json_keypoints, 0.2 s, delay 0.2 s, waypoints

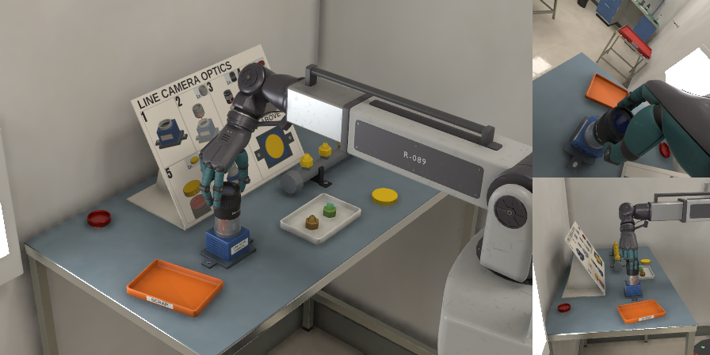R 645 -10 146, 0 0 -100, 21 98 0, 62, tips 15 9 122, 24 86 123, 6 87 123, -8 32 78, -18 32 71. Camera -174 1270 1079, 43 -75 -51, -87 -50 1
{"arm": {"points": [645.2, -9.4, 266.2, 636.7, -49.8, 146.2, 653.9, 30.7, 146.1], "thumb": [15.1, 9.1, 122.3], "index": [23.5, 86.2, 123.3], "middle": [6.2, 86.6, 123.3], "ring": [-8.3, 31.8, 78.2], "little": [-18.4, 32.1, 70.8]}}

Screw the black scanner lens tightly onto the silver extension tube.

{"arm": {"points": [645.7, -8.9, 265.8, 638.1, -44.9, 145.9, 653.5, 26.8, 145.8], "thumb": [15.2, 12.7, 122.3], "index": [23.5, 81.2, 123.2], "middle": [6.2, 78.6, 123.3], "ring": [-8.3, 30.9, 77.3], "little": [-18.0, 32.2, 70.9]}}
